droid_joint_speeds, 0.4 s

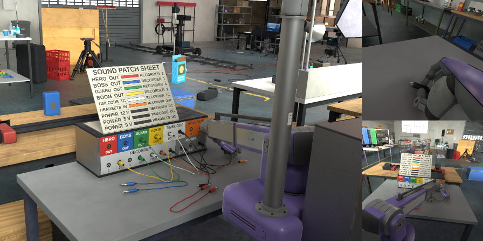R joints 16 77 295 -45 -83 141, 761 -353 10, 29 -34 -89, -76 -65 0, 0, tips 18 36 105, 19 57 104, 7 32 70, -8 29 64, -17 31 57. Torso joints 654. Base. Camera -733 906 751, 81 -51 -28, -52 -85 4

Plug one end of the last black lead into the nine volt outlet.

[-0.04, -0.02, -0.074, -0.04, 0.39, -0.36, 1.00, 0.000, 0.000, 0.000, 0.000, 0.000, 0.000, 0.000, 0.000, 0.000, 0.000, 0.000, 0.000, 0.000, 0.000, 0.000, 0.000, 0.000, 0.000, 0.000]
